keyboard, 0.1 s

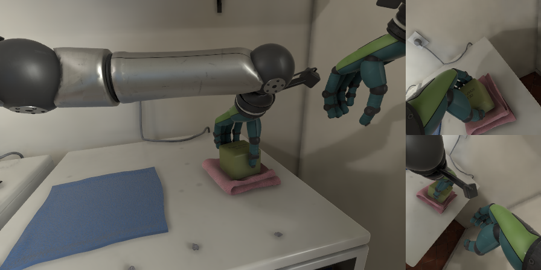R 259 112 391, -1 100 1, -37 -1 93, 42, tips 15 18 124, 21 76 125, 4 75 125, -13 76 122, -27 78 109. L 78 210 461, 1 100 7, 34 6 -94, 65, tips 15 -7 124, 21 -87 125, 4 -87 125, -13 -86 121, -27 -86 109. Camera 269, -2 33 94, 100 6 0

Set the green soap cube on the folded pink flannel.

R> x1 L> index 0 -2 0 middle 0 -2 0 ring 0 -2 0 little 0 -1 -1
